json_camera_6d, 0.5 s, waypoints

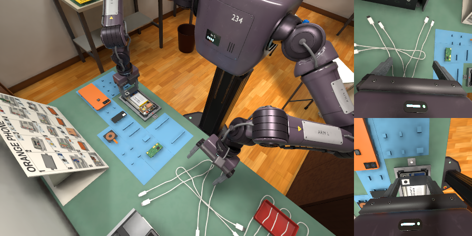R -233 -137 886, -6 56 83, 67 -59 44, 71. L 89 170 607, -43 64 63, -69 -69 23, 110. Base. Camera 719, 6 -55 -83
{"right": {"position": [-0.233, -0.137, 0.886], "rotation": [-0.736, -0.585, 0.341, 0.675, -0.590, 0.442], "gripper": 0.071}, "left": {"position": [0.089, 0.170, 0.607], "rotation": [-0.585, 0.336, -0.738, -0.686, -0.690, 0.230], "gripper": 0.110}, "base": [0.000, 0.000, 0.000]}

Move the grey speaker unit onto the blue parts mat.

{"right": {"position": [-0.244, -0.132, 0.872], "rotation": [-0.731, -0.590, 0.344, 0.681, -0.591, 0.433], "gripper": 0.062}, "left": {"position": [0.089, 0.170, 0.607], "rotation": [-0.587, 0.336, -0.736, -0.686, -0.690, 0.232], "gripper": 0.110}, "base": [0.000, 0.000, 0.000]}
